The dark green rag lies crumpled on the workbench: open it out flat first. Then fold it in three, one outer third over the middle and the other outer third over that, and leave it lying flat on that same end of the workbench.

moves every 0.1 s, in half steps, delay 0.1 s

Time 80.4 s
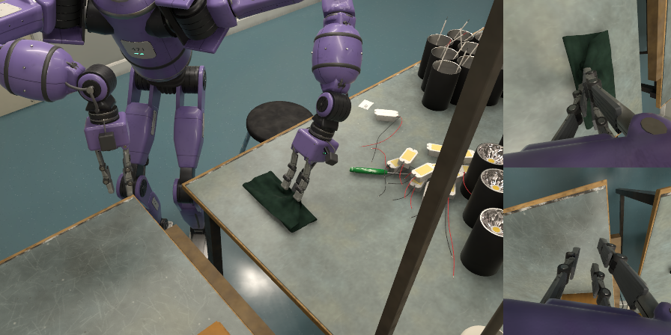C543 R422701455507597475597500525030e336626485 L529728479468589469425456451002e550616562

L481462495484496484500e488468529
L481466493486496486500
L482470491488496489500
L488482495494498492500
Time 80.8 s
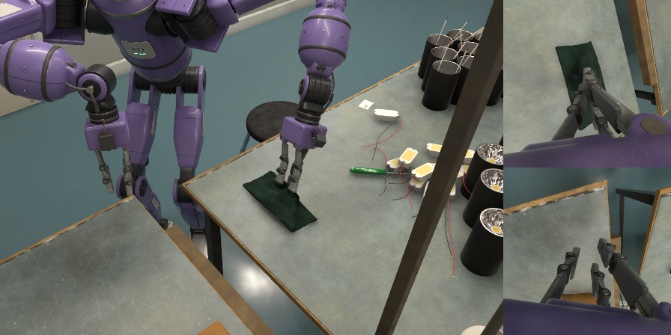C543 R422701455507597475597500525030e336626485 L525720478479588458422459453002e547609566

hold
hold
L502500499
hold
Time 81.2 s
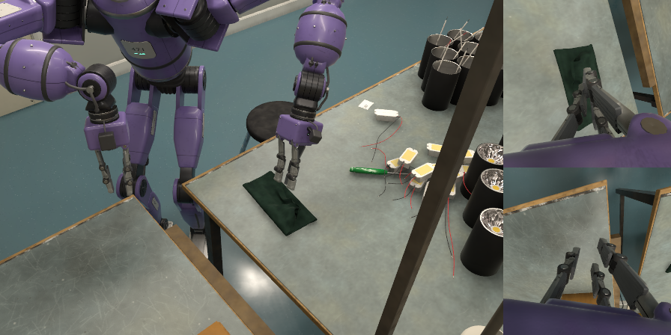C543 R422701455507597475597500525030e336626485 L525719478480588457421460454002e547608566

hold
hold
hold
hold
L497504487509510492500
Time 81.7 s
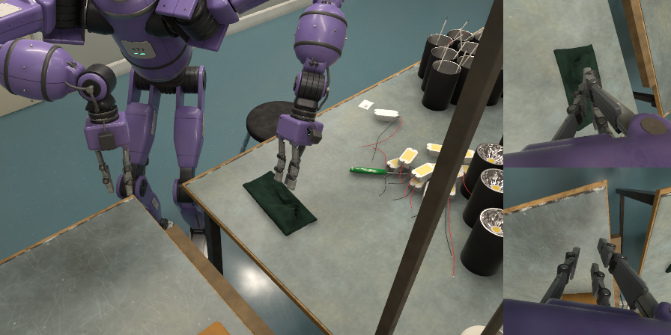C543 R422701455507597475597500525030e336626485 L525719478480588457421460454002e547608566

L492508472521520485500
L489512462529526478500
L490512457530530477500
L490510457532530476500
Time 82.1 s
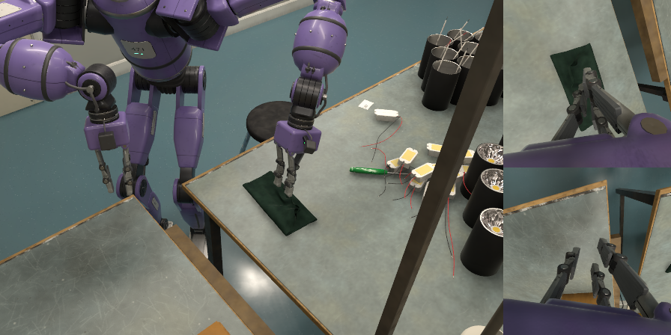C543 R422701455507597475597500525030e336626485 L523721471486596476410477462002e549613550

L490510457529530476500
L493522464522534479500
L501532476516536484500
L510532487509526492500
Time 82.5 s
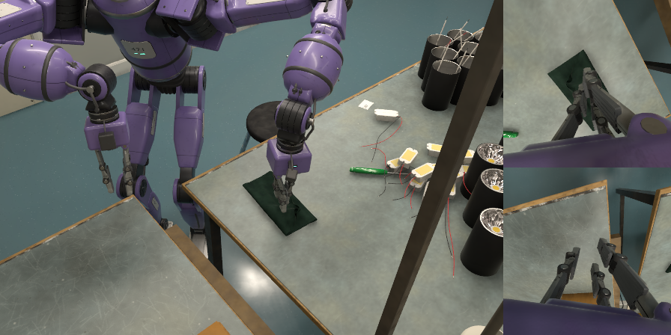C543 R422701455507597475597500525030e336626485 L522725463498600497401498484002e548624533

L516526494502514499500
L523522499
L526516497499502498500
L526512494
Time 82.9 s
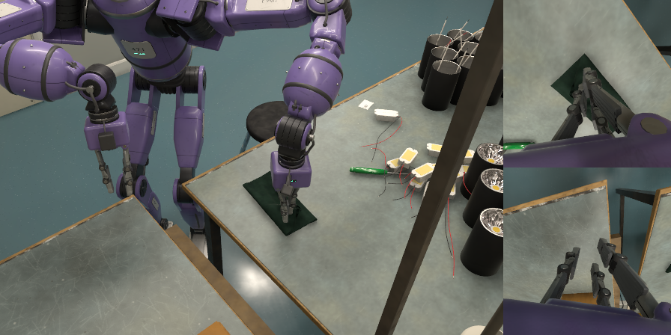C543 R422701455507597475597500525030e336626485 L526731462500600500400500493002e548626531

L527508495
L530506496
L530504496
L529504494
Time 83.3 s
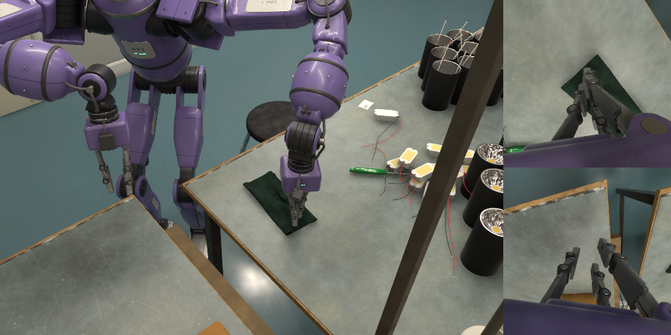C543 R422701455507597475597500525030e336626485 L532732461500600500400500494002e548626531

L529502494
L529500494
L530496496
L529486497
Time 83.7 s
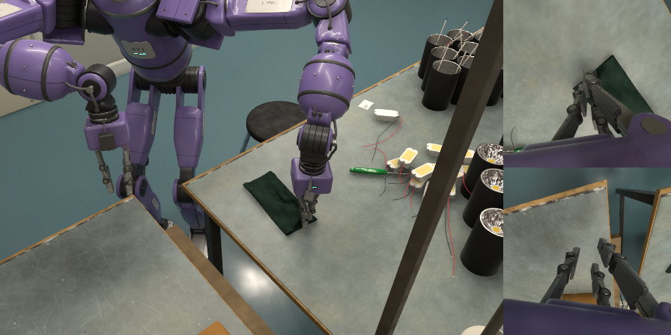C543 R422701455507597475597500525030e336626485 L539733459500600500400500494002e548627531

L525472495
L513462497
L503462500
L498476501
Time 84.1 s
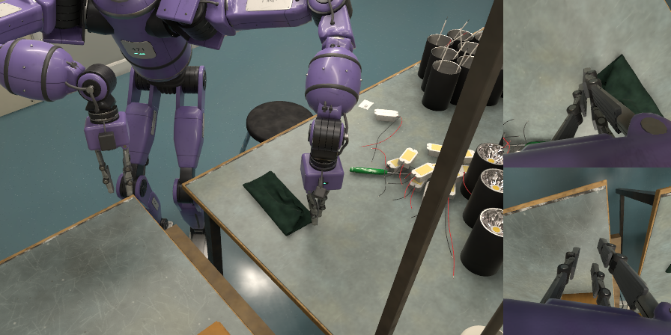C543 R422701455507597475597500525030e336626485 L543726459500600500400500494002e548624533

hold
hold
hold
hold
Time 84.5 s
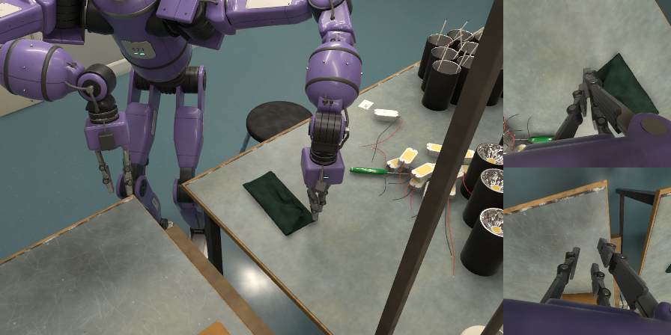C543 R422701455507597475597500525030e336626485 L543724459500600500400500494002e548624534

L501498520500488500500
L503496541500474500500
L505494559500464500500
L504492567500460500500
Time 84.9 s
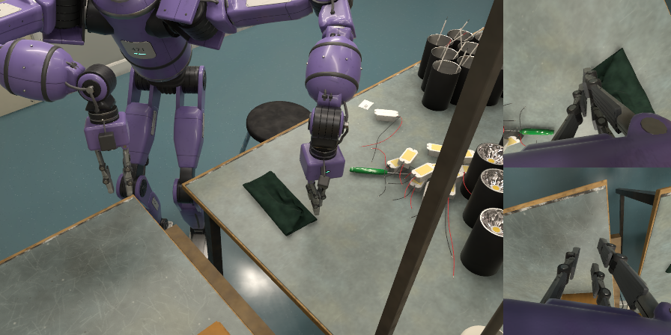C543 R422701455507597475597500525030e336626485 L543723467501600500403501476002e549619540

L505492569501458502500e501468554
L507494567501460502500
L504496551498468501500
L504498539501476502500
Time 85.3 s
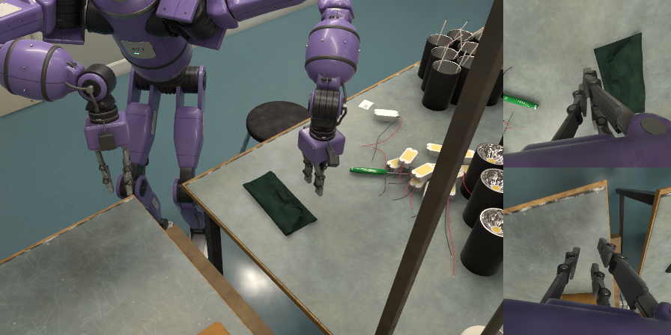C543 R422701455507597475597500525030e336626485 L544722481500600499414500449002e548612551

L501498520501488502500
hold
hold
hold
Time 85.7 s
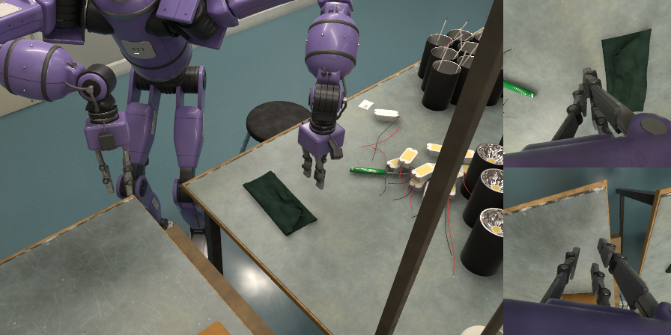C543 R422701455507597475597500525030e336626485 L544722483500600499417500445002e548611552

hold
hold
hold
L500500497
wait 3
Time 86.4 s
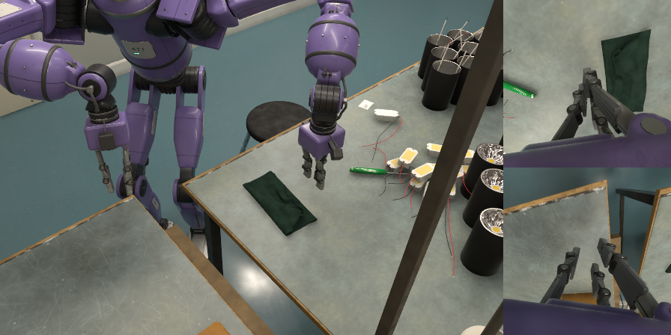C543 R422701455507597475597500525030e336626485 L544722483500600500417500445002e548611552

L488502486500514500538
L476506471500530500500
L467510457502544499500
L462512448500552500500
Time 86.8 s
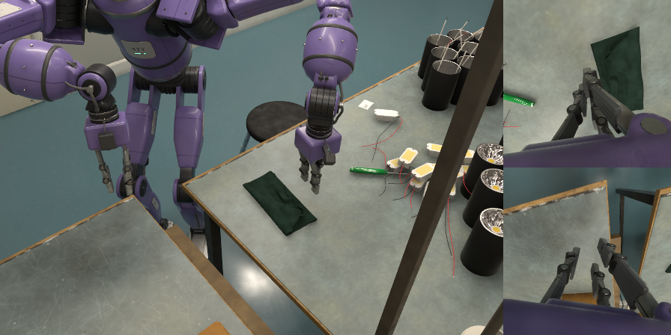C543 R422701455507597475597500525030e336626485 L540723477500600500407500463004e549614547

L459510445500556500500
L461512447499556498500
L463520453499550498500
L469528460500540500500
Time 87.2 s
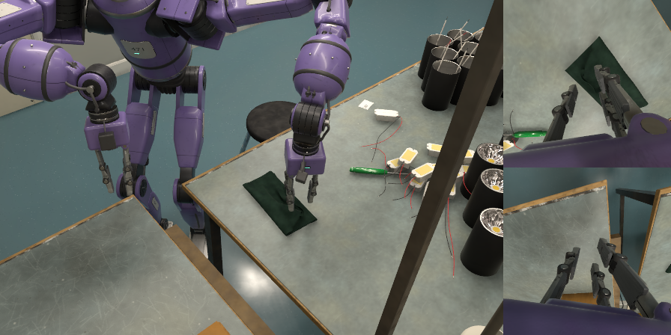C543 R422701455507597475597500525030e336626485 L531726466500600500400500504040e549622536

L482530479500522500500
L498530494
L501526502498500501500
L500520500498500501500
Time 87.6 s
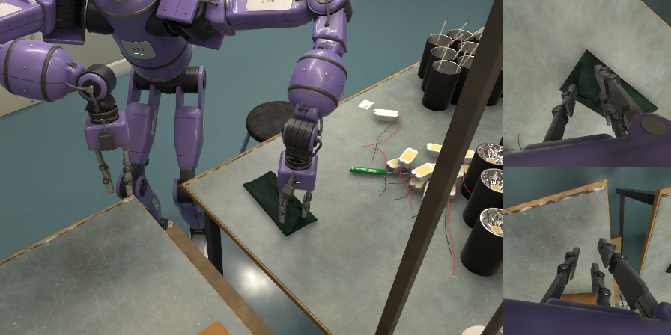C543 R422701455507597475597500525030e336626485 L529733463500600500401500514040e548626531

L500510500
hold
L500500500
hold
L500500500500500500530
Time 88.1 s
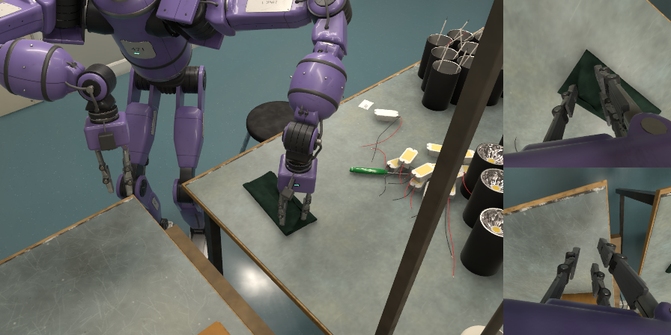C543 R422701455507597475597500525030e336626485 L529734463500600500401500514040e548626531

L503502500
L507502499
L512502498
L513502497
L512502498
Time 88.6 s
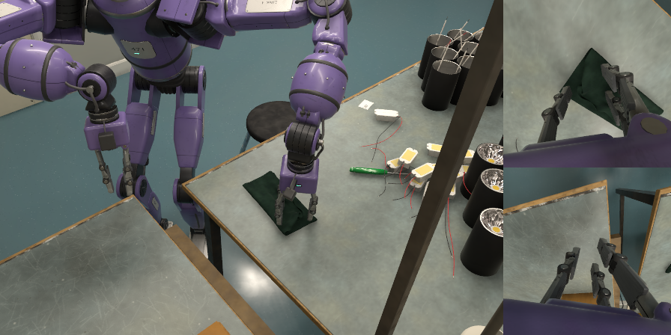C543 R422701455507597475597500525030e336626485 L531734462500600500401500514070e548626531

L510502499
L507500499
hold
hold
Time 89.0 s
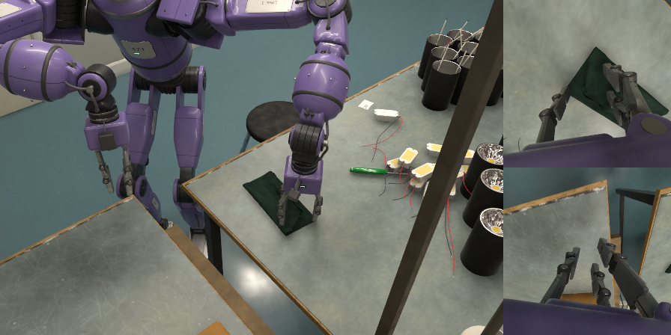C543 R422701455507597475597500525030e336626485 L533735462500600500401500514070e548626531

L500490500
L500480500
L500474500
L500474500
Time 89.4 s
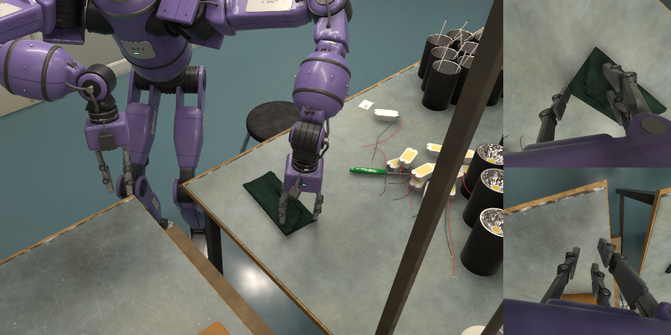C543 R422701455507597475597500525030e336626485 L533732462500600500401500514070e548625532

L500482500
hold
hold
hold
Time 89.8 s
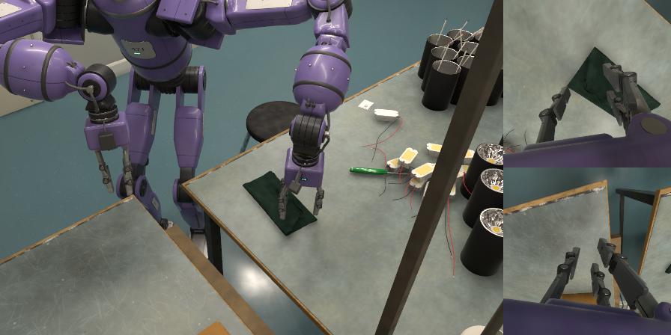C543 R422701455507597475597500525030e336626485 L533729462500600500401500514070e548624533

hold
L493500495500488500470
L488500492500474500500
L485500489500468500500
L485502489500468500500
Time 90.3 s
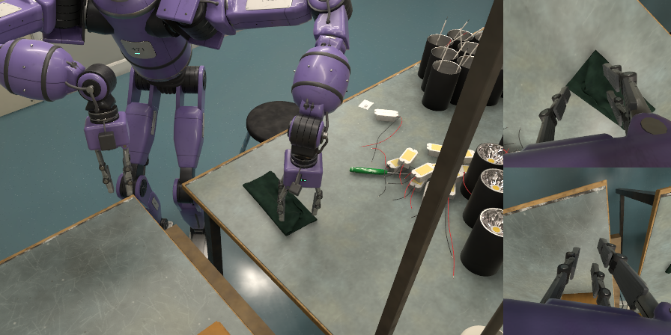C543 R422701455507597475597500525030e336626485 L531729461500600500400500501070e548625532

L489508491500476500500
L492514494500486500500
L496518498500494500500
L497520500500498500500
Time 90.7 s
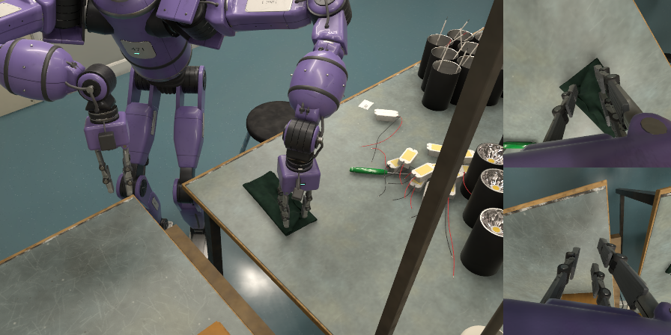C543 R422701455507597475597500525030e336626485 L529731459500600500401500485040e548627530

L497518500
L494516500
hold
hold
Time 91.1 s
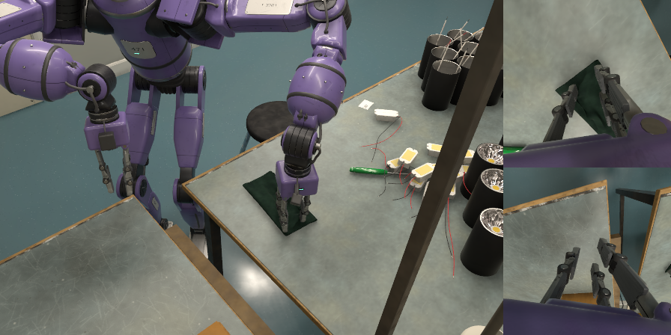C543 R422701455507597475597500525030e336626485 L528735459500600500401500485040e548629528

hold
hold
L503502500500500500525
L506504500
L510504502
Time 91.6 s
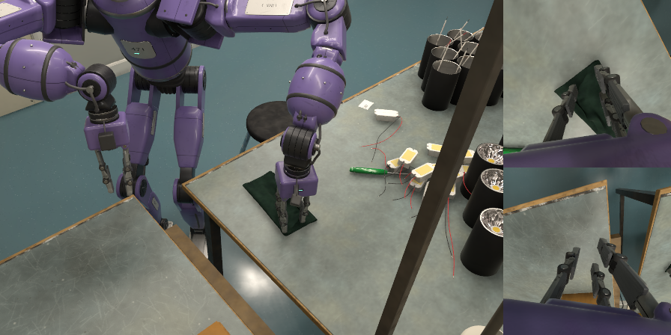C543 R422701455507597475597500525030e336626485 L528735459500600500401500485040e548629528

L513502503
L513502503
L510504502
L506502500
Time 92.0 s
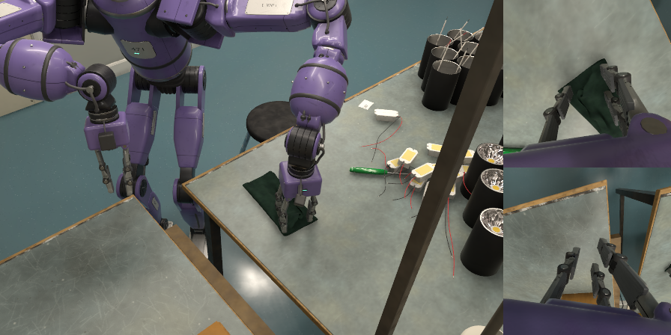C543 R422701455507597475597500525030e336626485 L531735460500600500401500485065e548628529

hold
hold
hold
L500488500
L500478500
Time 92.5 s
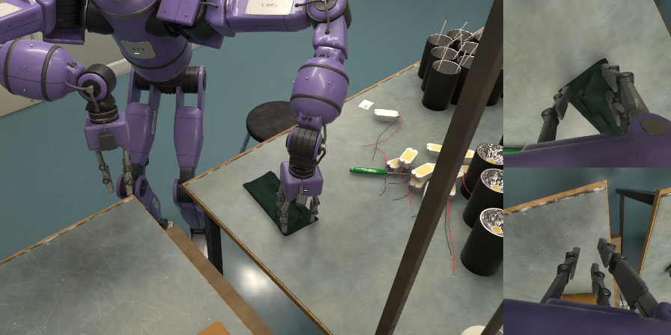C543 R422701455507597475597500525030e336626485 L531735460500600500401500485065e548628529

L500476500
L497482500500502500500
L493490495500514500500
L488498492500528500500
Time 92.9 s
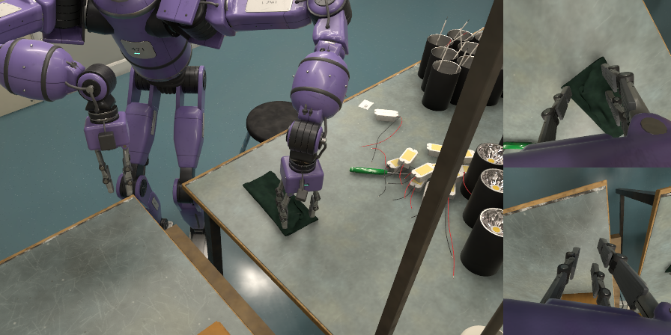C543 R422701455507597475597500525030e336626485 L531730459500600500401500487065e548626530

L488504492500530500500
L493508495500524500500
L496512498500514500500
L497514500
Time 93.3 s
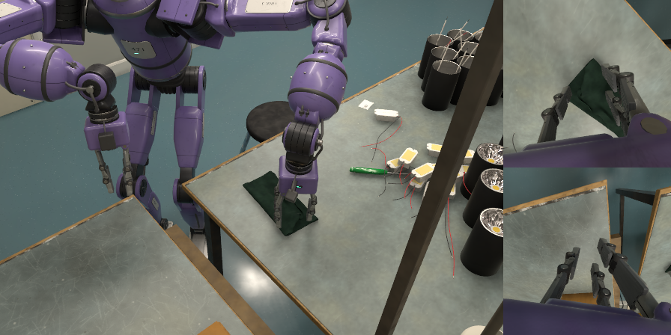C543 R422701455507597475597500525030e336626485 L529731458500600500400500507065e548628529

L500510500
hold
hold
hold
hold
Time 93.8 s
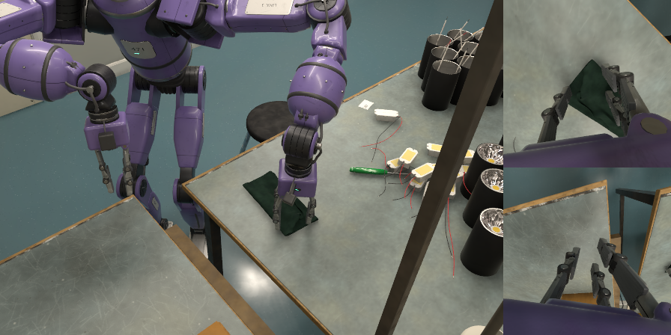C543 R422701455507597475597500525030e336626485 L529733458500600500400500508065e548628528

L496502501500500500471
L490504501
L483504501
L481502503
L488500502
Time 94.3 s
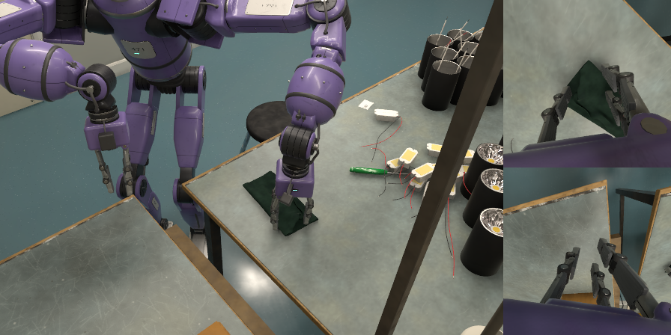C543 R422701455507597475597500525030e336626485 L526734458500600500400500508059e548629528

hold
hold
hold
hold
hold
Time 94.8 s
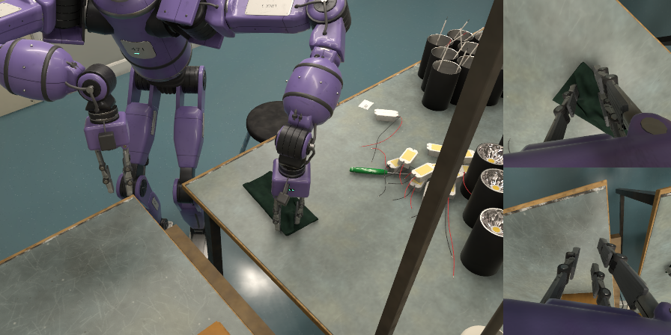C543 R422701455507597475597500525030e336626485 L525734458500600500400500508036e548629528

L500504500501500502500
L502508499500500503500
L502510499500500503500
L500506500500500503500
L500504500
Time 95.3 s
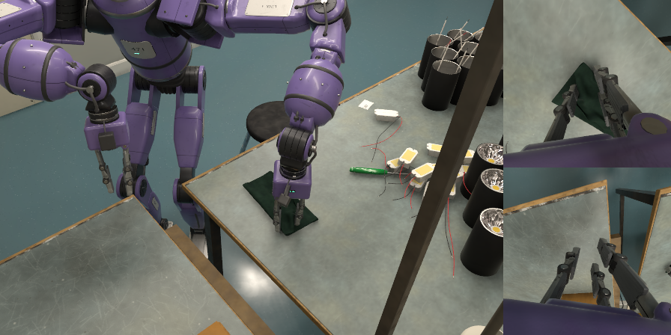C543 R422701455507597475597500525030e336626485 L525735458498600500400498508036e548630527

hold
hold
L507504499500500500524
L514504498
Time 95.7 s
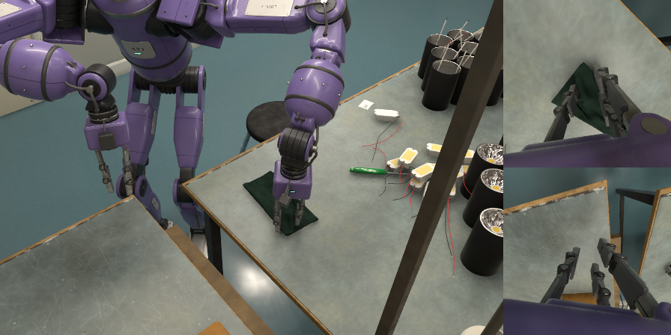C543 R422701455507597475597500525030e336626485 L525735458498600500400498508036e548630527

L517504499
L513504500
hold
hold
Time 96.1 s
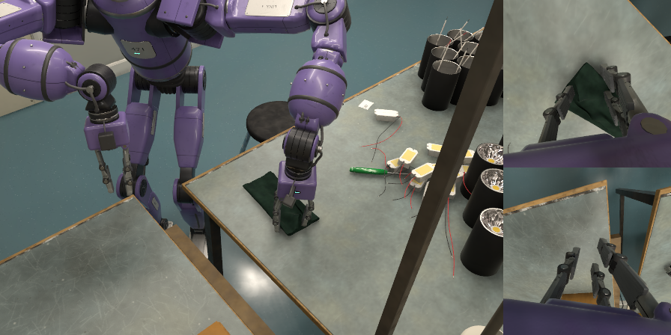C543 R422701455507597475597500525030e336626485 L528735458498600500400498508059e548630528

hold
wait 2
L507504499500500500517
L513504500
L513506500
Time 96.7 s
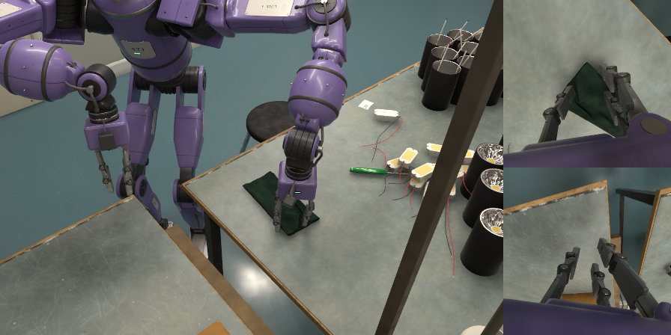C543 R422701455507597475597500525030e336626485 L529735458498600500400498508059e548630528

L508506501500500497500
L506504500
L500504500500500500500
L500502500
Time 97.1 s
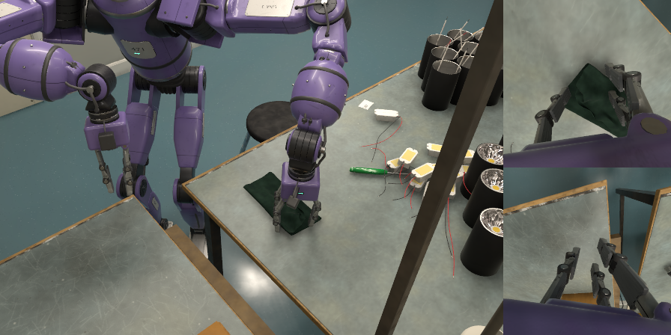C543 R422701455507597475597500525030e336626485 L530736458498600500400498508077e548630528

hold
hold
hold
L500488500
L500476500500498500500
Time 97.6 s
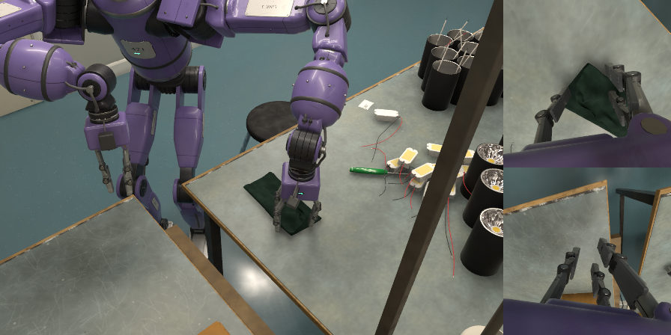C543 R422701455507597475597500525030e336626485 L530736458498600500400498508077e548629528

L503472500500492500500
L506478498500484500500
L509488495500476500500
L512496495502468499500
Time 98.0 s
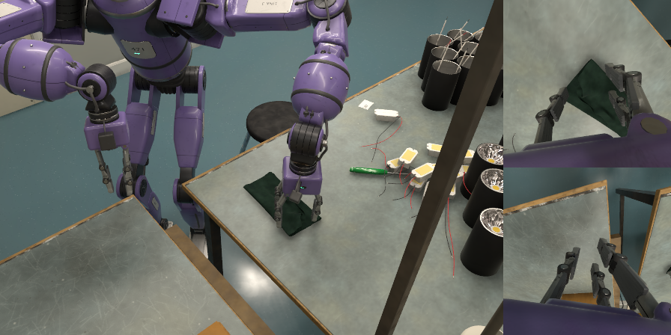C543 R422701455507597475597500525030e336626485 L531730458498600500400498499077e548627530

L512500498500466497500
L510502497499466498500
L510502497500468500500
L510504497502472499500
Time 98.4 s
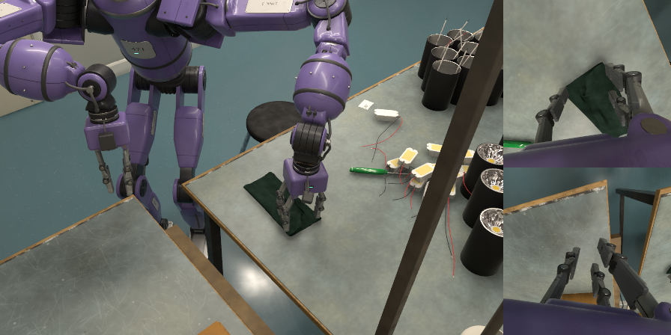C543 R422701455507597475597500525030e336626485 L533730457499600499404499473077e548628529

L506504498502484499500
hold
hold
L493498501499500498463
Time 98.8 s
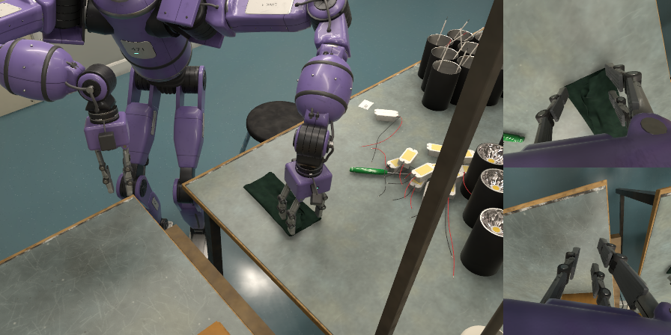C543 R422701455507597475597500525030e336626485 L534731457500600500407500463077e548628529

L486496499
L483496496
L484500493
L492504496
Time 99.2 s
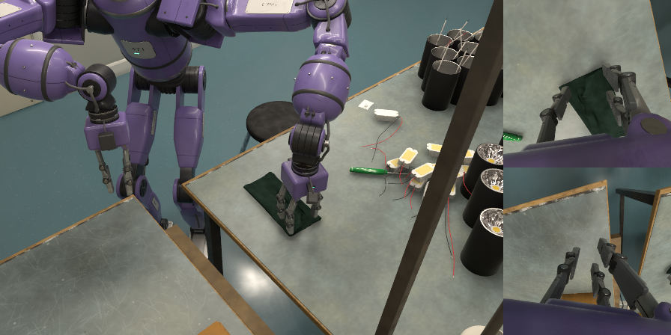C543 R422701455507597475597500525030e336626485 L532730456500600500407500463051e548629528

L500508500
L501512502500500503500
L499514498
L496514498498500501500
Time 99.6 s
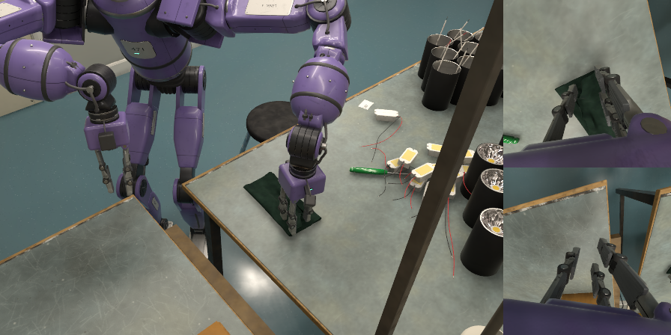C543 R422701455507597475597500525030e336626485 L531732456499600500407499463040e548630527

L493512498498500501500
L496510498
L500508500
hold
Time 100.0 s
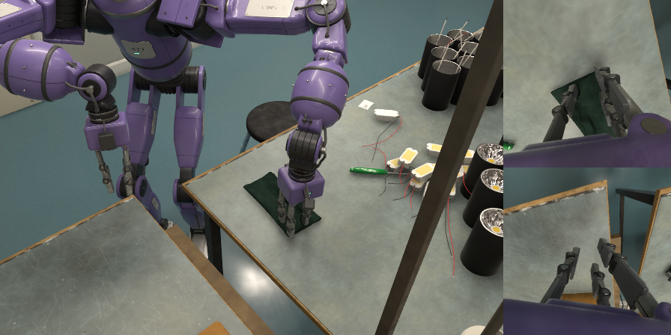C543 R422701455507597475597500525030e336626485 L530735455499600499407499463040e547631527

L500504500
L500504500
hold
L501504502500500500526
L508504504
L516504507
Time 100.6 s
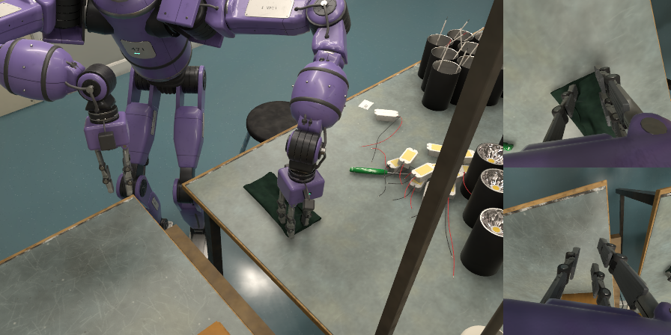C543 R422701455507597475597500525030e336626485 L530735455499600499407499463040e548631527

L516504507
L512506505
hold
hold
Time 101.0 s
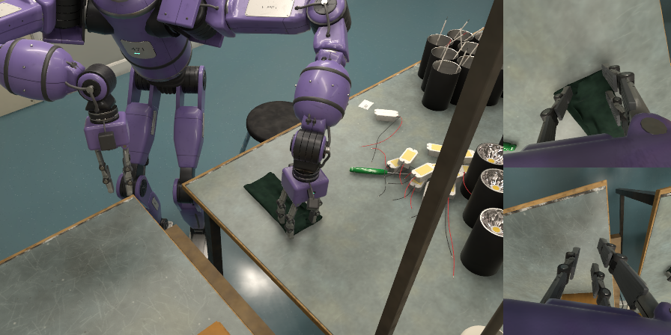C543 R422701455507597475597500525030e336626485 L533736457499600499407499463066e548630528

hold
L505504503501500502511
L511504504
L508504504500500500500
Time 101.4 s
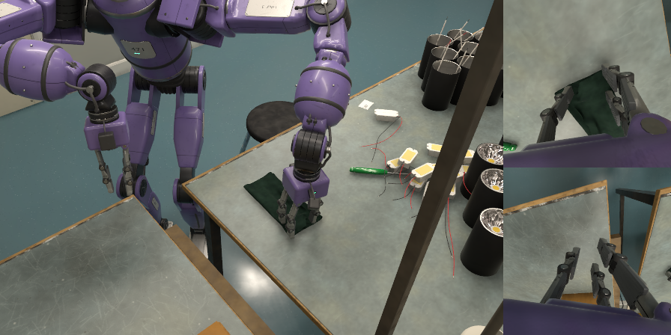C543 R422701455507597475597500525030e336626485 L534736457498600499407498463065e548630528

L504504502
hold
hold
hold
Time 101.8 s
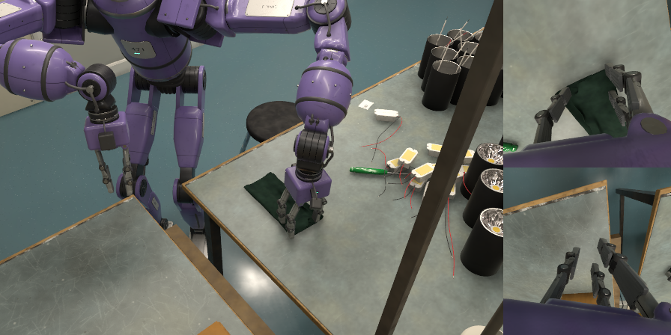C543 R422701455507597475597500525030e336626485 L534736457498600499407498463077e548630528

hold
hold
L500494500
L500484500
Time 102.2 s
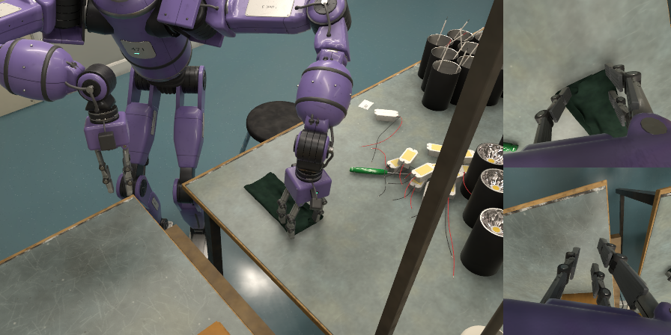C543 R422701455507597475597500525030e336626485 L534736457499600499407498463077e548630528

L500474500
L500466500
L499464498
L500468500
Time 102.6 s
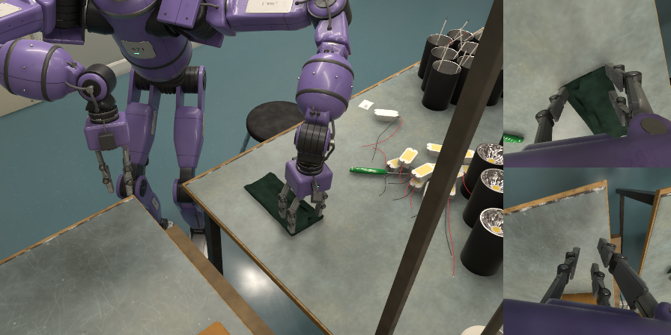C543 R422701455507597475597500525030e336626485 L534729457499600499407498463078e548627531

L500480500
L500494500
hold
hold
R500500500500500500540 L503478513500500500540
